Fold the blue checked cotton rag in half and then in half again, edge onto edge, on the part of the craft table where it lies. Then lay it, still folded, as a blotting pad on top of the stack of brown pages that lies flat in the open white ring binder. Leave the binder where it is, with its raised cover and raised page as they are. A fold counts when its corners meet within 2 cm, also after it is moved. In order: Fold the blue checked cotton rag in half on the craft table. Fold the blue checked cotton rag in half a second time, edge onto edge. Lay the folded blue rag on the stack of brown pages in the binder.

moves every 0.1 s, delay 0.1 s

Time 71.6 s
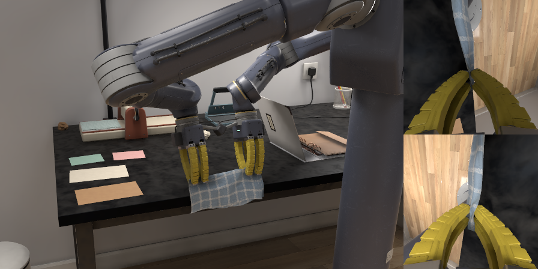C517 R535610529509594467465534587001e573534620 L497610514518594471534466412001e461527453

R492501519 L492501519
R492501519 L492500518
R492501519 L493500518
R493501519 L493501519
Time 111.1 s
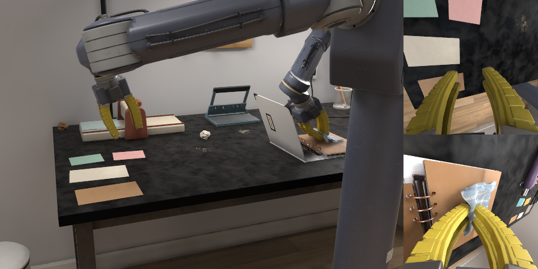C517 R611609614552583521577444530002e624513660 L445582544527595513586470541051e456514456

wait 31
R500500500500500500539
R497499499
R495498498
R494497497
R494497497
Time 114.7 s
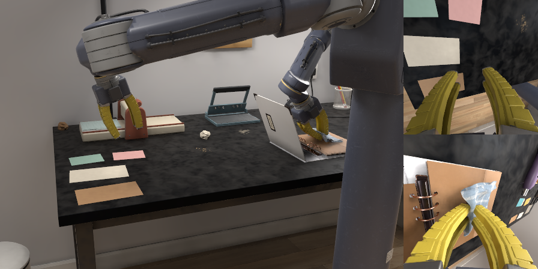C517 R609608614552583521577444530002e622513659 L445582544527595513586470541051e456514456

R493497498
R493495498500500500518
R493482497499500501500
R493469498498500503511
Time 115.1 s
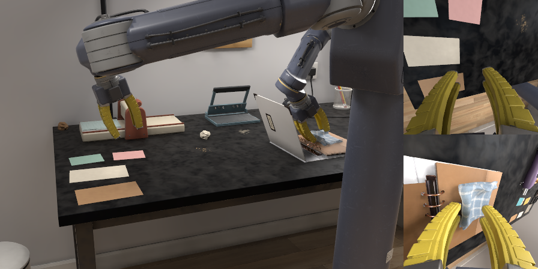C517 R607607613552583521577444530043e619511659 L445582544527595513586470541051e456514456

R498467503496500508500e526475511
R504471508495500513514e552481515
R508474511494500516500e567486514
R508477511493500516515
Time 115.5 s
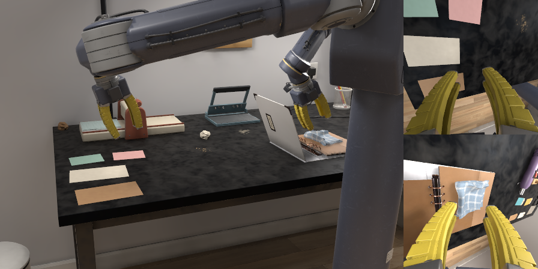C517 R605595613544588518582452533059e630501663 L445582544527595513586470541051e456514456

R509478510493500516500 L500500500
R509480510494500515500
R505488506496500509500
R502496502
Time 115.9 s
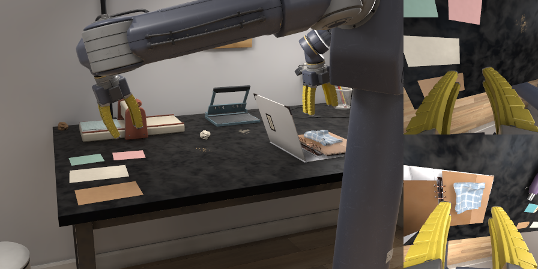C517 R609585618521597508590477536080e661497665 L445582544527595513586470541051e456514456

hold
hold
hold
hold
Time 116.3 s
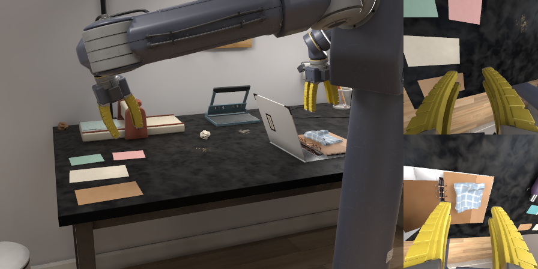C517 R610583619516598506591483537080e665497665 L445582544527595513586470541051e456514456

hold
hold
hold
hold
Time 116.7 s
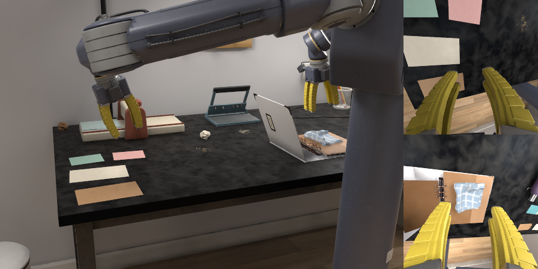C517 R610583619517598506591482537080e665497665 L445582544527595513586470541051e456514456

hold
hold
hold
hold
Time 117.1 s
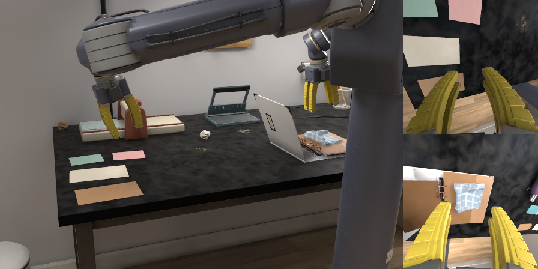C517 R610583619517598506591482537080e665497665 L445582544527595513586470541051e456514456

done
